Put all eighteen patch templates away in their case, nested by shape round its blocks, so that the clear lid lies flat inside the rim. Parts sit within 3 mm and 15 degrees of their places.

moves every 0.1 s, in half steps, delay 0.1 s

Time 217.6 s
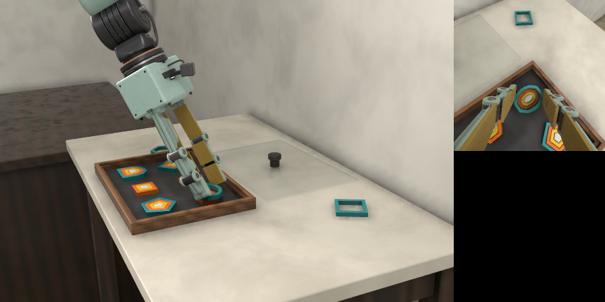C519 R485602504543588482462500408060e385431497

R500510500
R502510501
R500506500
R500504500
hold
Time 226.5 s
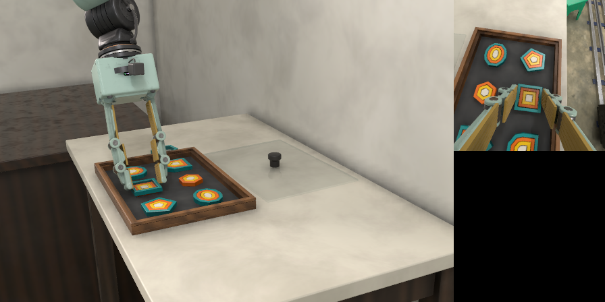C519 R453604518517590459408500461056e377433519

hold
hold
hold
R500502500500500500515
R500502500500500500507
hold
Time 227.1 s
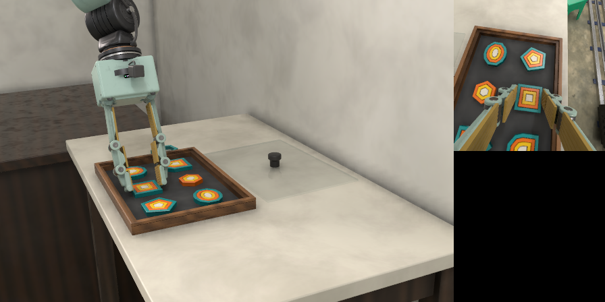C519 R453605518517590460408500461057e377434519

hold
R500492500
R500480500
R499468504502500501500
R499458512503500502504
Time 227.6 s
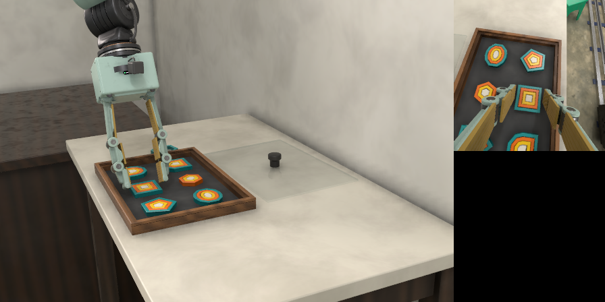C519 R453603518518590459408500461063e376432519

R502458533505498503505
R504470563509494508500
R504486592516490513500
R507496610519488515500
R506500619522488514500
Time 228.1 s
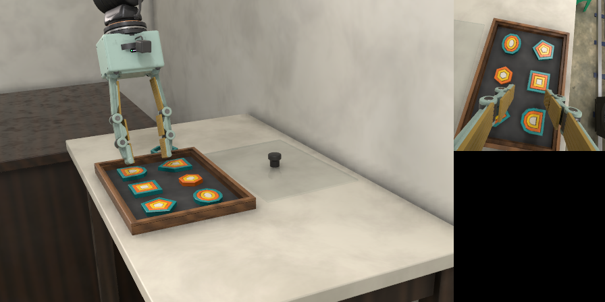C519 R454594533513594469410498456068e373428520

R507506624524488514500
R505508623527488513505
R508514623527486513500
R506522614526486512500
R507526603525488509500
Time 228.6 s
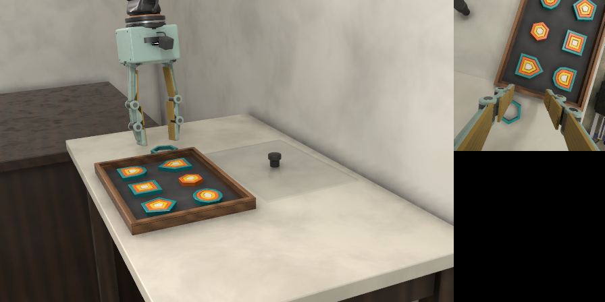C519 R456596566504599488417496445073e374437528

R504522577521492504500
R504518545515496503500
R501510520511498502500
R501504506
R500502500506500499503
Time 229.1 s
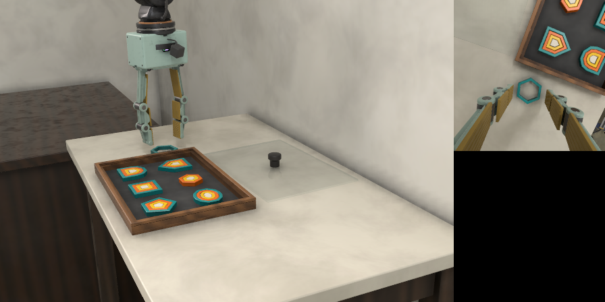C519 R457600581500600498420499440073e376447531

R500500500503500499503
R500500500500500500503
R500502500500500500495
hold
hold
